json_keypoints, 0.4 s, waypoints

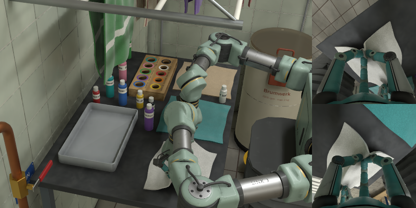R 460 -35 60, 2 0 -100, -100 0 -2, 1, tips 0 -12 143, 5 5 142, -5 4 141. L 460 139 56, 1 0 -100, 100 -1 1, 4, tips 0 12 144, 8 -5 142, -8 -5 142. Base. Camera 314 1123 1027, 18 -80 -57, -97 -23 3
{"right": {"points": [457.6, -35.2, 179.8, 470.0, -35.3, 60.0, 449.0, -35.2, 59.6], "thumb": [0.0, -11.6, 143.1], "index": [4.8, 5.5, 141.6], "middle": [-5.3, 3.8, 141.1]}, "left": {"points": [458.1, 138.6, 176.4, 471.6, 139.0, 56.5, 447.4, 139.1, 56.2], "thumb": [0.0, 12.1, 143.6], "index": [7.9, -4.6, 142.2], "middle": [-7.9, -4.5, 142.0]}, "base": [0.0, 0.0, 0.000]}

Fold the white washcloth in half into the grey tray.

{"right": {"points": [448.3, -35.3, 221.0, 481.5, -35.8, 104.1, 443.0, -35.6, 99.5], "thumb": [0.0, 10.2, 129.2], "index": [-18.2, -10.8, 120.4], "middle": [18.4, -10.3, 120.2]}, "left": {"points": [448.7, 139.0, 218.0, 481.5, 139.1, 100.9, 443.2, 139.3, 96.6], "thumb": [0.0, -10.1, 129.2], "index": [-18.0, 10.4, 119.3], "middle": [18.0, 10.4, 120.6]}, "base": [0.3, 0.3, 0.000]}
